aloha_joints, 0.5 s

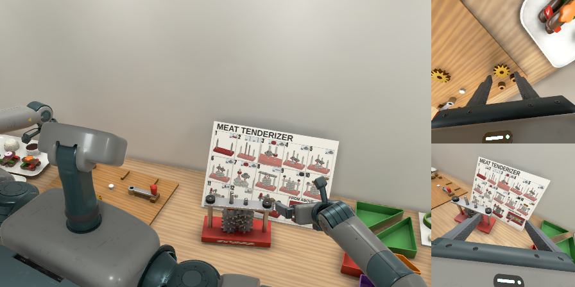R joints 96 77 -99 128 -111 31 -156, 608 -272 228, 65 53 -55, 63 -78 0, 128. L joints 80 80 -92 89 -86 59 -17, 592 595 51, 31 -14 -94, 41 91 0, 64. Torso joints 730. Base. Camera -460 -565 1169, 73 39 -57, 49 -87 2
[1.397, 1.389, -1.604, 1.554, -1.494, 1.025, -0.298, 0.50, 1.671, 1.338, -1.731, 2.231, -1.939, 0.549, -2.729, 1.00, 0.730, 0.000, 0.000, 0.000]

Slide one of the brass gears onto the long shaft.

[1.394, 1.388, -1.605, 1.560, -1.499, 1.021, -0.290, 0.52, 1.671, 1.338, -1.731, 2.231, -1.939, 0.549, -2.729, 1.00, 0.730, 0.000, 0.000, 0.000]
